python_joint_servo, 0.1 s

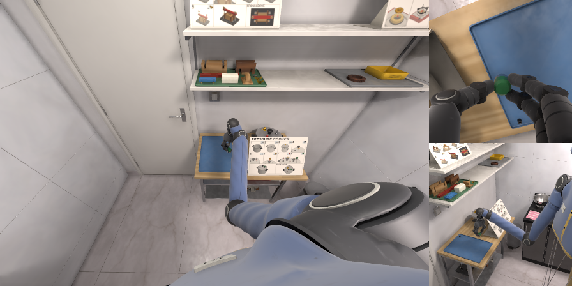R joints 22 0 31 95 -35 -110 -38, 765 -483 139, 10 -6 -99, 75 66 4, 18, tips 0 -20 175, 15 21 177, -15 19 177. Torso joints 932. Base. Head -26 44. Camera 130 -42 951, 64 -31 -70, -44 -90 0
arm.servo_j([0.387, -0.004, 0.542, 1.656, -0.607, -1.928, -0.671])
arm.gripper.move(0.018)
arm.move_thumb(0.000, -0.020, 0.175)
arm.move_index(0.015, 0.021, 0.177)
arm.move_middle(-0.015, 0.019, 0.177)
torso.move(0.932)
base.move(0.000, 0.000, 0.000)
head.move(-0.452, 0.769)

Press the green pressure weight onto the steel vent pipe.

arm.servo_j([0.435, 0.048, 0.505, 1.609, -0.558, -1.890, -0.576])
arm.gripper.move(0.004)
arm.move_thumb(0.000, -0.004, 0.168)
arm.move_index(0.015, 0.006, 0.172)
arm.move_middle(-0.015, 0.005, 0.172)
head.move(-0.450, 0.769)
